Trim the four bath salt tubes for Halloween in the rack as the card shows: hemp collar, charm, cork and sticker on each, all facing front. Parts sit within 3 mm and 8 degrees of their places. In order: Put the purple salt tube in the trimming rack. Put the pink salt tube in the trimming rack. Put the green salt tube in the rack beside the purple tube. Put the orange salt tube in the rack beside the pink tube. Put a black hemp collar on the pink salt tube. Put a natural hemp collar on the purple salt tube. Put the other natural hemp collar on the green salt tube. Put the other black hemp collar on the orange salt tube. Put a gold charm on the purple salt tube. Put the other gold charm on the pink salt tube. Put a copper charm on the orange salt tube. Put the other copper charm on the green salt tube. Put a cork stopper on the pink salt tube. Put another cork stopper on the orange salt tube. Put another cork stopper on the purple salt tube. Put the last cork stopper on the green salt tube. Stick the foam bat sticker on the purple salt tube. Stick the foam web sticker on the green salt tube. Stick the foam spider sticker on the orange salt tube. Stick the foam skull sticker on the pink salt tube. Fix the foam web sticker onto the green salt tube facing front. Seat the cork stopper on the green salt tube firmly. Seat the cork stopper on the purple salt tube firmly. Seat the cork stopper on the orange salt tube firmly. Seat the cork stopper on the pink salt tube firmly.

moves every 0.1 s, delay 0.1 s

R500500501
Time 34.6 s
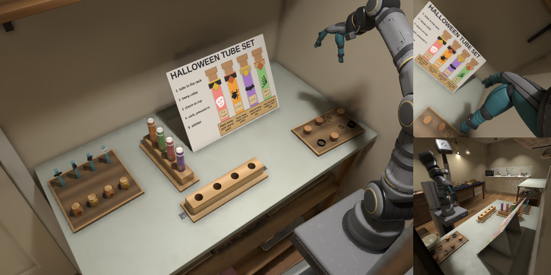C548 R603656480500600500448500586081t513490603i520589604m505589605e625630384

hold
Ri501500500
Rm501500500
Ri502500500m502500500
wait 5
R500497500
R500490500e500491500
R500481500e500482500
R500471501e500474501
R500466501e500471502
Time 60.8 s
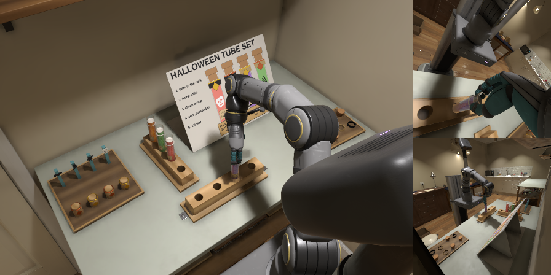C548 R530704414500600501487501401018t514522604i521551605m505553605e561630373

R500500499500453500500
R500500500500461500500t500513497m500495498
R500501500500469500500e499502502
R500500500500480499500
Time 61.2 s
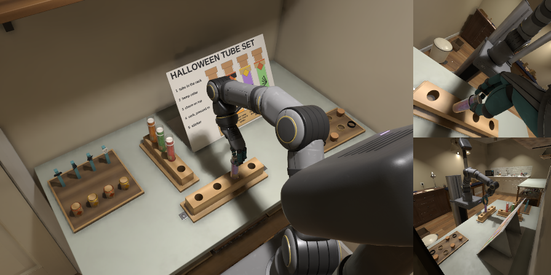C548 R530705413500600501537501407018t514522604i521551605m505553605e557632374

hold
hold
R500500501500499500500
hold
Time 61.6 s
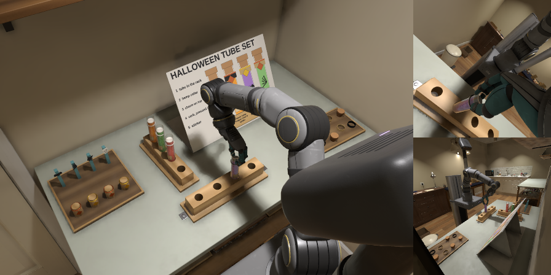C548 R530705413501600501553501415018t513522604i521551605m505554605e557632375

hold
hold
hold
R500500500
R500501499
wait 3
R501500502
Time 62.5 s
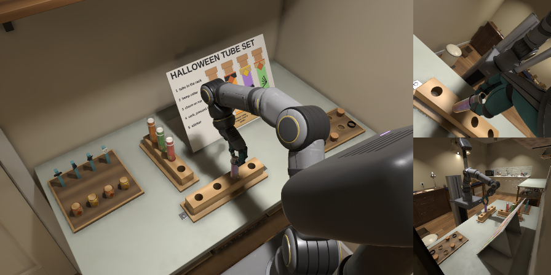C548 R530705413500600501553501415018t513522604i521551605m505554605e557632375

R503500503
hold
hold
hold
hold
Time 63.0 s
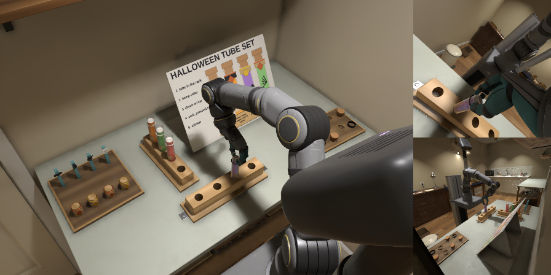C548 R530705414500600501553501415018t513522604i521551605m505554605e558632375

Rt501509498i499495499m500495499
Rt500503500i500498500m500498500
Rt500499500i500501500m500501500
Rt500499500i500501500
Rt500499500i500502500m500502500
Rt500498500i500503500m500503500
Rt500495500i500508500m500507500
Rt500489500i499514500m500511500
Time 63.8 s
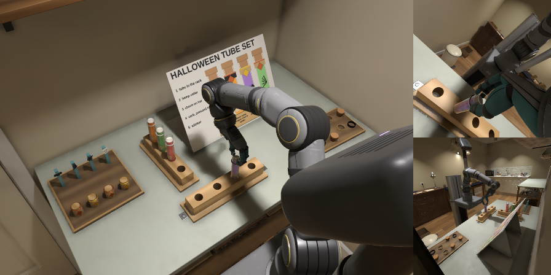C548 R530705414500600501553501415024t513519604i521554606m506557606e558632375

Rt500492500m500510500
Rt500495500
Rt500499500
hold
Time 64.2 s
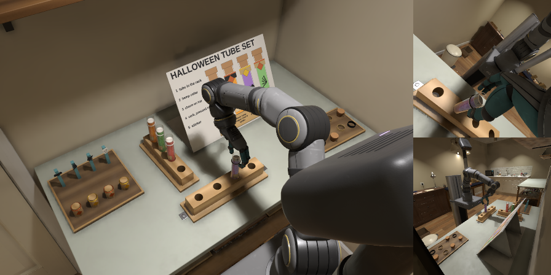C548 R530705414500600501553501415044t513511605i520567606m506568606e558632375

R500500500
hold
R500498500e504500501
R501487500e505497498
R500475500500502500500e506496496
R493472503500512500500
R483475505500524500500
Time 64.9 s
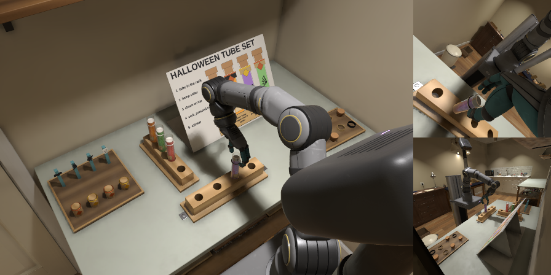C548 R530703414500600501553501415044t513511605i520567606m506568606e559632375

R473483510500535500500
R466488513499542500500
R463493514499545501500
R462495514499546501500
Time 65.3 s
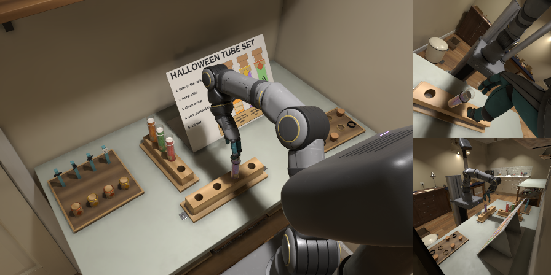C548 R524696416501600501526501403044t513511605i520567606m506568606e558634377

R463497514500547501500
R462497514500547500500
R462497514500548500500
R461496515500548501500
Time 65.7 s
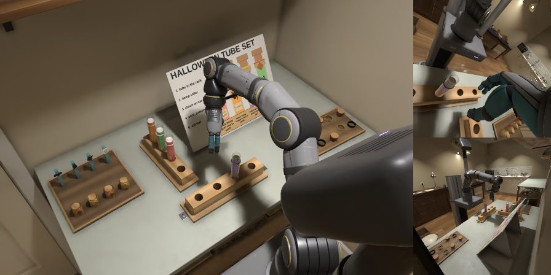C548 R514695419501600501485501401044t513511605i520567606m506568606e556638380

R462496515500548501500
R462496515500547501500
R462498515500547501500
R461499514501547501500
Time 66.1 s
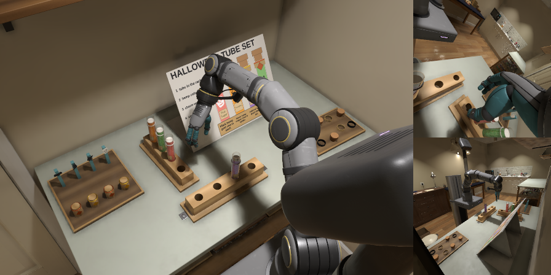C548 R503694424501600500439501420044t513511605i520567606m506568606e555637379

R461500514501548501500
R462500513501548501500
R463500513501547501500
R464501513501545501500
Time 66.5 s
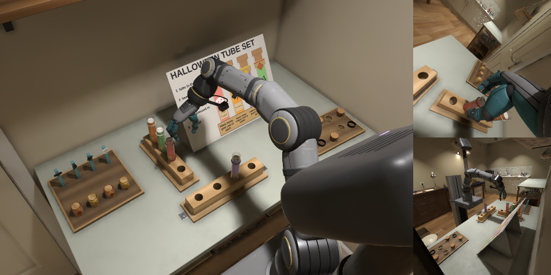C548 R490693428501600499407501464044t513511605i520567606m506568606e554634376

R470503512501540501500
R476505510501533501500
R485504506501522501500
hold
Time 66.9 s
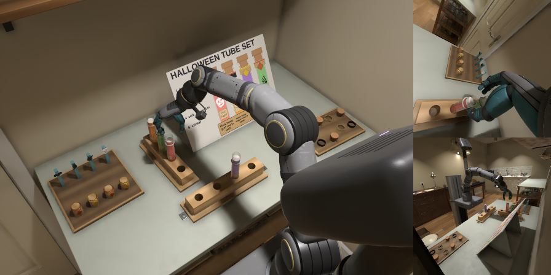C548 R480694431501600499400501503044t513511605i520567606m506568606e550630371

hold
hold
hold
hold
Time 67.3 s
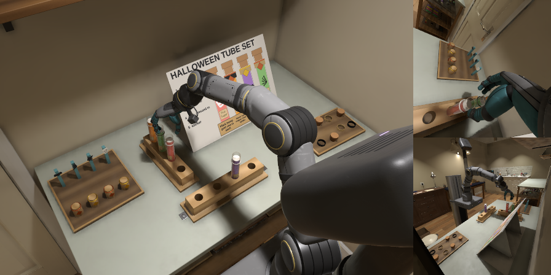C548 R478695432500600500401500517044t513511605i520567606m506568606e549629370

R501507500
R502514500
R503520501
R502522501
R502522501
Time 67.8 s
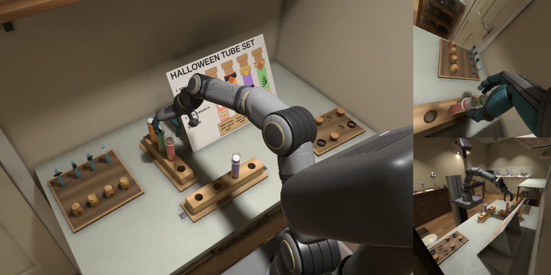C548 R478699432500600500401500517044t513511605i520567606m506568606e550630371

R501521501
R501516500
hold
hold
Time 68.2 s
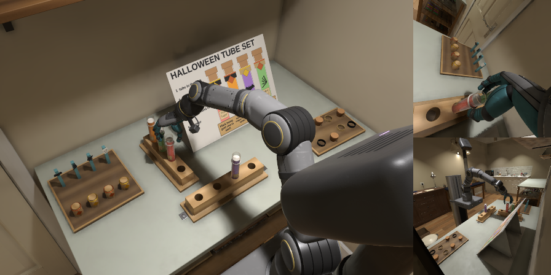C548 R478705433500600500401500517044t513511605i520567606m506568606e550631372

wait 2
Rt500504500i500497500m500497500
Rt500506500i500495500m500494500
Ri500495500
Rt500505500i500494500m500494500
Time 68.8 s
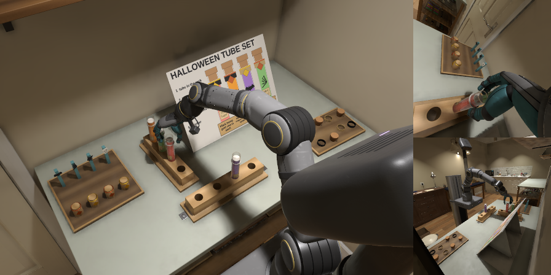C548 R478705432500600500401500517042t513512605i520566606m506567606e550632373

Rt500504500i500494500m500494500
Rt500504500i500493500m500494500
Rt500504500i500493500m500494500
Rt500505500i500493500m500494500
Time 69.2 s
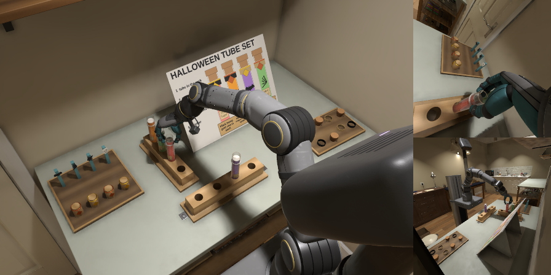C548 R478705432500600500401500517027t513518605i520558606m506558606e550632373

Rt500505500i500493500m500494500
Rt499500500i500498500m500494500
Rt500505499i499497499m500498499
Rt501510497i499495498m500497498
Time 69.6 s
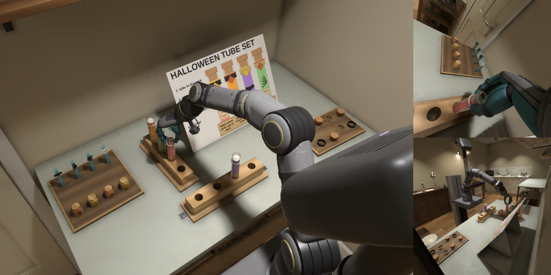C548 R478705432500600500401500517020t513520605i520553606m506553606e550632373

Rt501516496i499494498m499496497
hold
Ri499492497m499493497
hold
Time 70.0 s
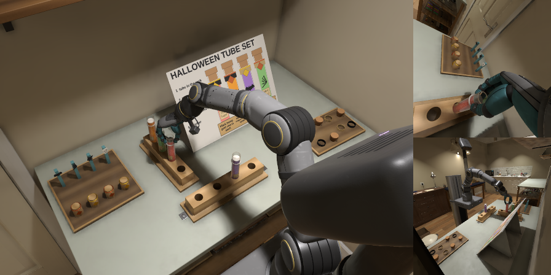C548 R478705432500600500401500517018t513522604i520552606m505553605e550632373

hold
hold
hold
R500498500
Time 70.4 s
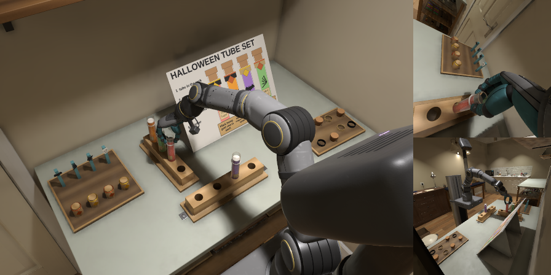C548 R478705432500600500401500517018t513522605i521552605m505552605e550632373

hold
hold
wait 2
R500490501
R500481501
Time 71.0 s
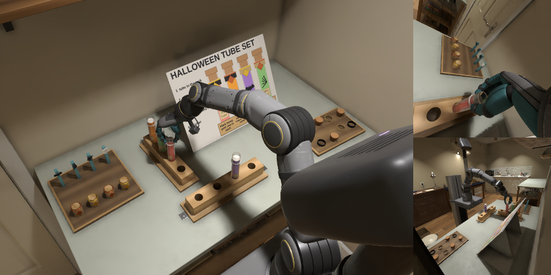C548 R478705432500600500401500517018t513522605i521552605m505552605e549632373

R500472500
R501468499
R502469497500497500500
R505472494500492500500
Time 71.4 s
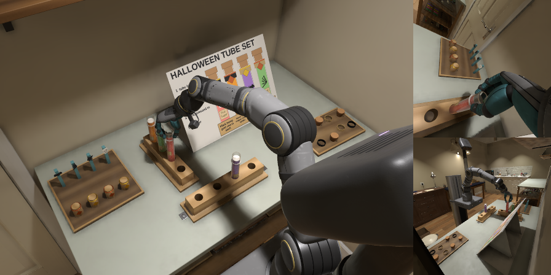C548 R478699432500600500401500517018t513522605i521552605m505552605e550630371

R510479485500482500500
R516485475500472500500
R520490469500464500500
R523492466500459500500
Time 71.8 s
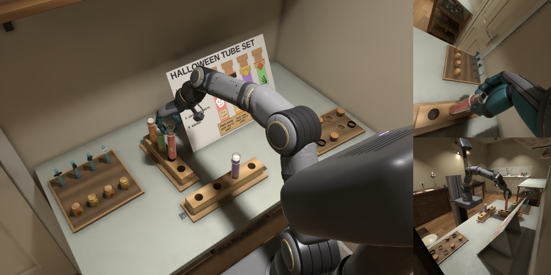C548 R480692429500600500400500503018t513522605i521552605m505552605e552628369

R524493463499457500500
R524493461499456500500
R524495459499456499500
R524497459499456499500
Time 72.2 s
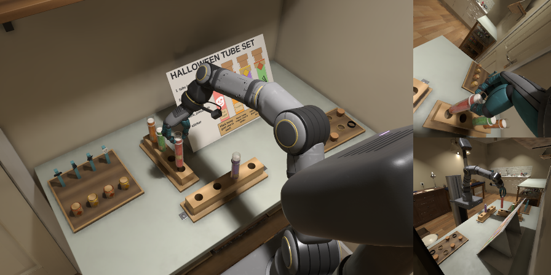C548 R487689418500600501408500462018t513522605i521552605m505552605e555627369

R524500459499456499500
R524501459499456500500
R523503460499457500500
R523504463499458500500
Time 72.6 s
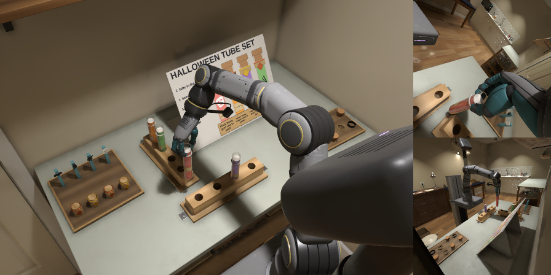C548 R494689406500600501434500425018t513522605i521552605m505552605e557626367

R520505469499464499500
R517506476500471499500
R512505485500481499500
hold
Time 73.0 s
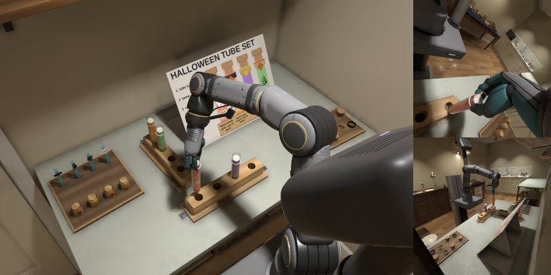C548 R500690397500600500464500407018t513522605i521552605m505552605e557625365

R503500497499495500500
hold
hold
R500500500
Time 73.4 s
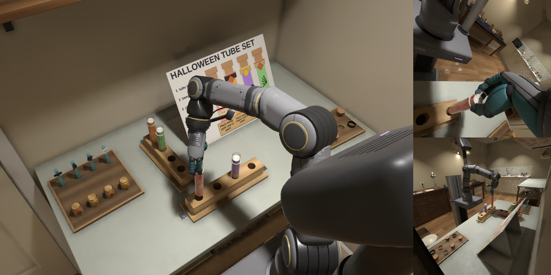C548 R502691394500600500477500403018t513522605i521552605m505552605e557624365

Rt502514496i498492498m501495498
hold
hold
R500501500
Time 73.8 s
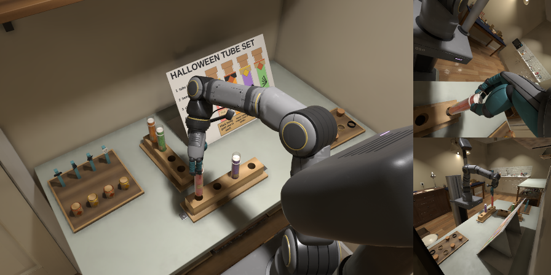C548 R502691394500600500477500403018t513522604i520552606m506553605e557624365

hold
hold
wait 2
R500503501
R499506501499500500500
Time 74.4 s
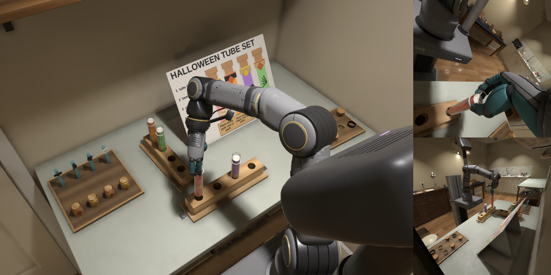C548 R502691394500600500477500403018t513522604i520552606m506553605e557624365

R499510500
R499513500498500500500
R500515500
R500518500
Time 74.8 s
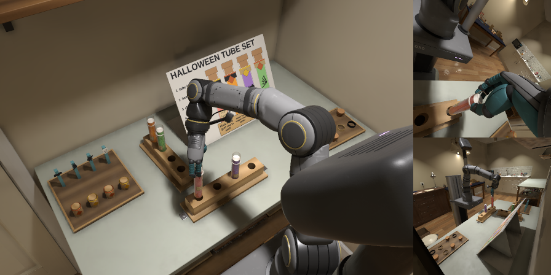C548 R501694394500600499477499403018t513522604i520552606m506553605e556625366

R500519500
R499519500
R499518500
R499516500
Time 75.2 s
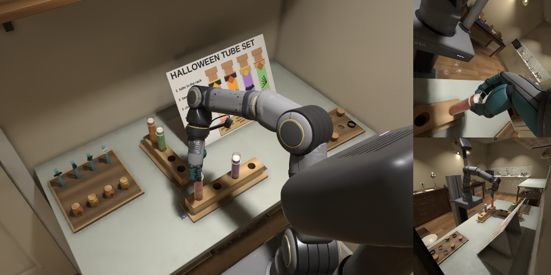C548 R501699393500600498477498403018t513522604i520552606m506553605e556627369

R499514500
R499510500
R500507500
hold
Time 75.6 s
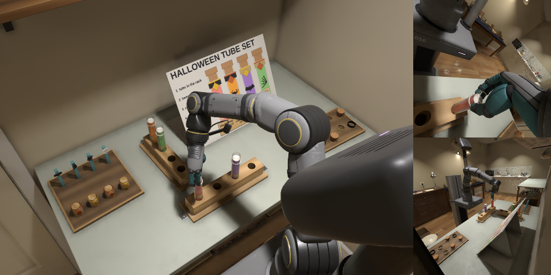C548 R501704393500600498477498403018t513522604i520552606m506553605e556628370

hold
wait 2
Rt501507499i499495499m500497499
Rt501500500i500499500m500499500
Rt500499500i500501500m500501500
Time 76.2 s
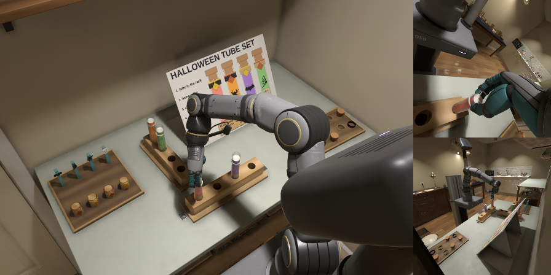C548 R501705393500600498477498403018t513522604i520553606m506553605e556628371

Rt500499500i500502500m500502500
Rt500499500i500503500m500503500
Rt500498500i500503500m500503500
Rt500492499i500510499m500509499
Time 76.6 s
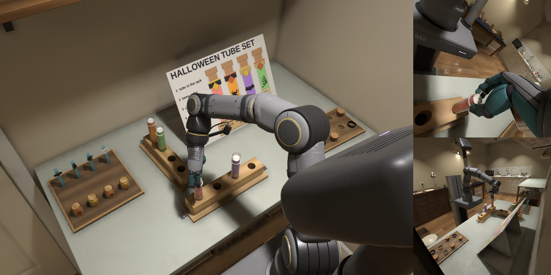C548 R501705393500600498477498403023t513519605i521555606m506555606e556628371

Rt500489499i499513499m500512499
Rt500493500i499511499
Ri500506500
Ri500501500
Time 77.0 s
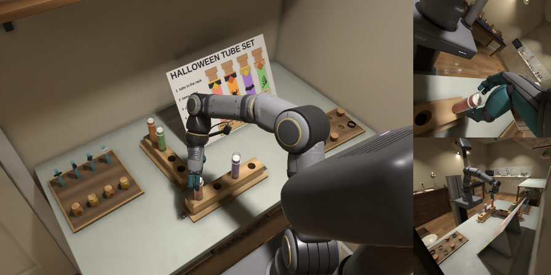C548 R501705393500600498477498403043t513511604i520566605m506566605e556628371

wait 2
R500499500
R501492500
R502481500
R499472505500506500500
R493469514500517500500
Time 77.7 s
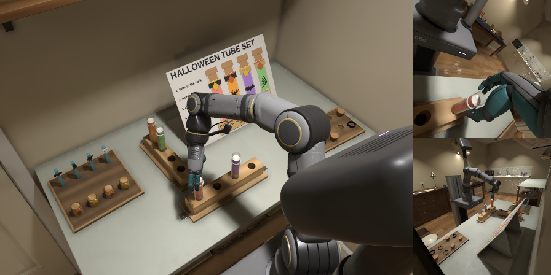C548 R501703393500600498477498403045t513511605i520568605m506568605e556628370

R485472525500529500500
R478478536500538500500
R474482542501543500500
R472486545501546500500
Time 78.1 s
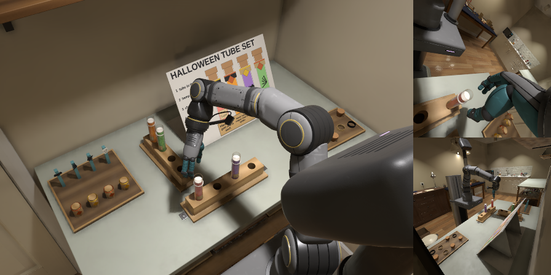C548 R499696397500600498460498408045t513511605i520568605m506568605e556627368

R470489546501547500500
R469492547500547500500
R469495548501546500500
R469497548501546500500
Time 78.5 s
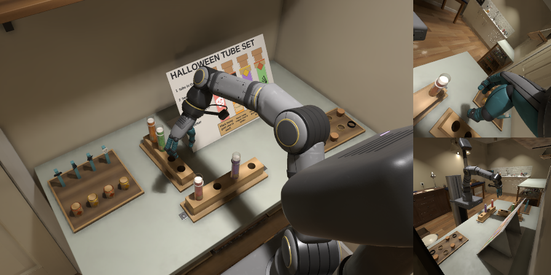C548 R490691410500600499423499436045t513511605i520568605m506568605e555628370

R471501548501547500500
R472504548501547501500
R473508548501547501500
R473510546501545500500
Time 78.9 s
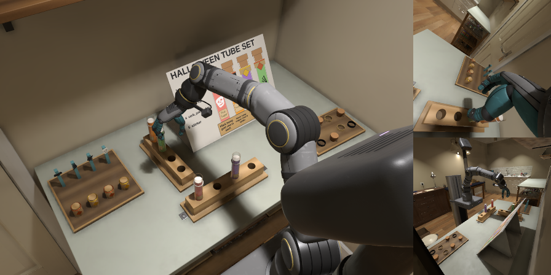C548 R480691426501600499401500485045t513511605i520568605m506568605e551631372

R475509541502541500500
R478508534502535500500
R484506524502526500500
R490504515
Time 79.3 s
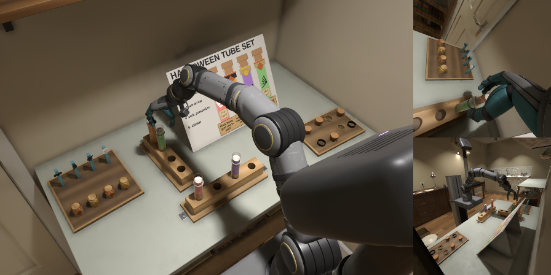C548 R473693438501600499403501524045t513511605i520568605m506568605e544634373

R495502507501508500500
hold
R500500501
hold
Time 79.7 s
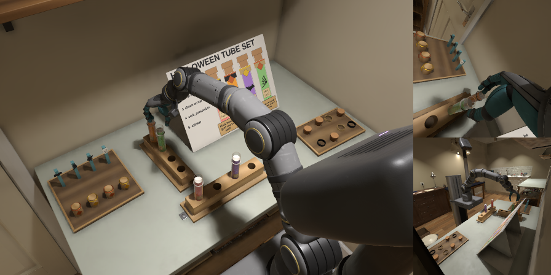C548 R470695443500600500409500542045t513511605i520568605m506568605e541635373

hold
R500507501
R500514502
R499519502
R499520502
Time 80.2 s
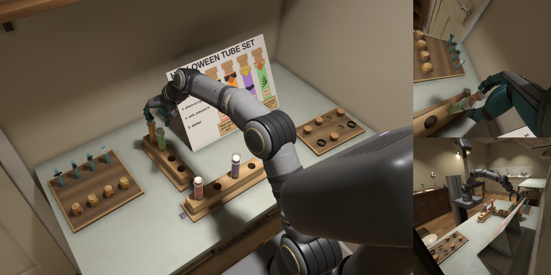C548 R470696443500600500409500542045t513511605i520568605m506568605e541635373

R499520501
R499520500
R500515500
hold
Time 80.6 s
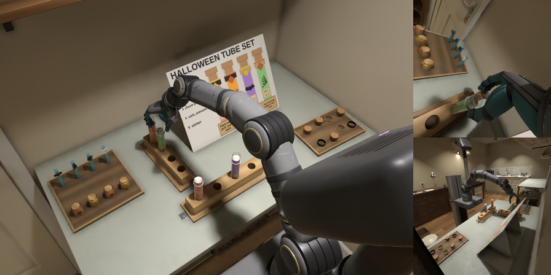C548 R469702443500600500409500542045t513511605i520568605m506568605e540637374

hold
hold
hold
Rt500503500i500497500m499498500
Rt500506500i500495500m499495500
